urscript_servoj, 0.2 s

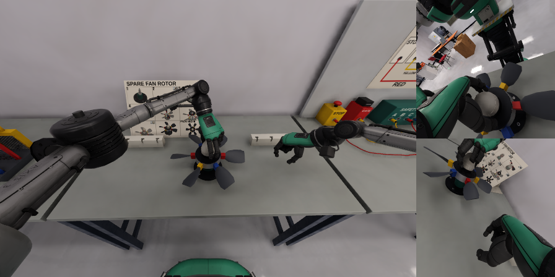R joints 110 78 -124 106 106 -37 -28, 468 -299 102, -1 0 -100, 70 71 -1, 20, tips 15 23 124, 16 71 126, 6 44 74, -10 40 66, -21 39 60. L joints 84 7 -83 48 113 -101 -111, 489 0 131, 0 -1 -100, 90 44 0, 66, tips 15 -6 124, 24 -87 126, 6 -87 126, -10 -40 66, -22 -39 59. Torso joints 296. Base. Head 0 39. Camera 118 0 536, 73 0 -69, 0 -100 0
servoj([1.9165, 1.3593, -2.1604, 1.8530, 1.8425, -0.6510, -0.4943]) # right
rq_move(203) # right
set_thumb([0.015, 0.023, 0.124]) # right
set_index([0.016, 0.071, 0.126]) # right
set_middle([0.006, 0.044, 0.074]) # right
set_ring([-0.010, 0.040, 0.066]) # right
set_little([-0.021, 0.039, 0.060]) # right
servoj([1.4633, 0.1195, -1.4458, 0.8354, 1.9728, -1.7620, -1.9300]) # left
rq_move(80) # left
set_thumb([0.015, -0.006, 0.124]) # left
set_index([0.024, -0.087, 0.126]) # left
set_middle([0.006, -0.087, 0.126]) # left
set_ring([-0.010, -0.040, 0.066]) # left
set_little([-0.022, -0.039, 0.059]) # left
set_torso([0.296])
set_base([0.000, 0.000, 0.0000])
set_head([0.0009, 0.6814])

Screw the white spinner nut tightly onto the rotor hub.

servoj([1.9172, 1.3588, -2.1605, 1.8544, 1.8399, -0.6511, -0.4911]) # right
set_thumb([0.015, 0.022, 0.124]) # right
set_index([0.016, 0.071, 0.125]) # right
servoj([1.4379, 0.2048, -1.4137, 0.9600, 1.9810, -1.6528, -1.7188]) # left
rq_move(79) # left
set_little([-0.021, -0.039, 0.059]) # left
set_base([0.000, 0.000, 0.0003])
